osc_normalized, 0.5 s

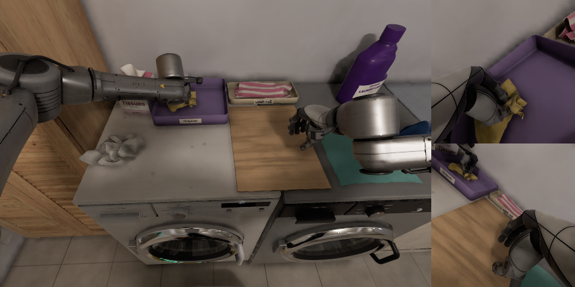R 544 -243 102, 9 2 -100, 98 20 10, 39, tips 14 23 134, 25 79 135, 6 78 135, -11 79 131. L 827 120 26, 3 0 -100, -100 -1 -3, 0, tips 18 -45 133, 26 -61 136, 7 -61 135, -11 -55 131. Base. Head 0 49. Camera 134 -1 551, 66 0 -76, 0 -100 0

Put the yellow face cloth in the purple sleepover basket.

[0.000, 0.000, 0.000, 0.000, 0.000, 0.000, 0.24, 0.000, 0.000, 0.000, 0.000, 0.000, 0.000, 0.000, 0.000, 0.000, 0.000, 0.000, 0.000, -0.001, -0.003, -0.019, 0.000, 0.004, 0.000, 1.00, 0.000, 0.006, 0.004, 0.000, 0.000, 0.000, 0.000, 0.000, 0.000, 0.000, 0.000, 0.000, 0.000, 0.000, 0.000, 0.000, 0.000]
